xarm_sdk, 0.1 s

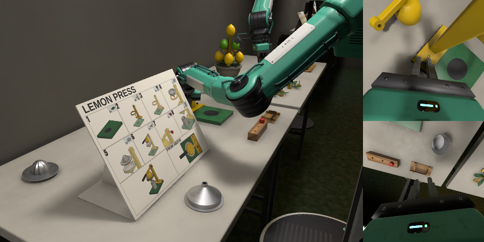R 378 -80 192, -16 2 -99, 37 -93 -8, 22. L 655 80 43, 23 -46 -86, -89 -45 0, 16. Base. Camera 158 1221 500, 38 -84 -39, -91 -41 0
right.set_servo_cartesian([377.8, -80.1, 191.7, -175.4, 8.2, 22.2])
right.set_gripper_position(174)
left.set_servo_cartesian([655.5, 80.0, 42.5, 180.0, -31.1, -63.1])
left.set_gripper_position(121)
base.move(0.0, 0.0, 0.0)

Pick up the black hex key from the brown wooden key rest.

right.set_servo_cartesian([352.9, -74.9, 170.6, -175.2, 5.8, 40.2])
left.set_servo_cartesian([655.3, 79.8, 42.0, 180.0, -31.2, -63.1])
base.move(0.0, -0.1, 0.0)
